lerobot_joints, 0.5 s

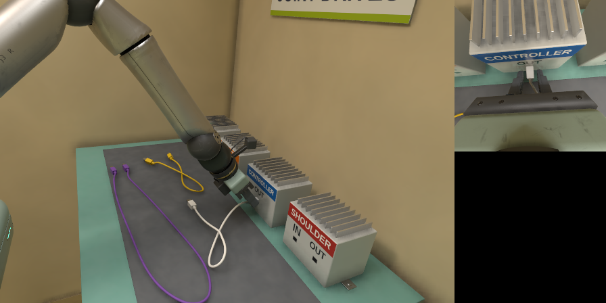R joints -25 45 -22 106 138 9 -122, 681 68 48, 63 -1 -78, -1 -100 1, 28. Torso joints 504. Camera 301 -509 484, 42 81 -41, 90 -43 8
{"j1.pos": -24.9, "j2.pos": 44.6, "j3.pos": -22.0, "j4.pos": 105.9, "j5.pos": 138.5, "j6.pos": 9.0, "j7.pos": -122.4, "grip.pos": 25, "t1.pos": 503.5}

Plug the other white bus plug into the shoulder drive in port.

{"j1.pos": -27.8, "j2.pos": 41.0, "j3.pos": -24.6, "j4.pos": 110.7, "j5.pos": 138.2, "j6.pos": 10.7, "j7.pos": -122.8, "grip.pos": 25, "t1.pos": 503.5}
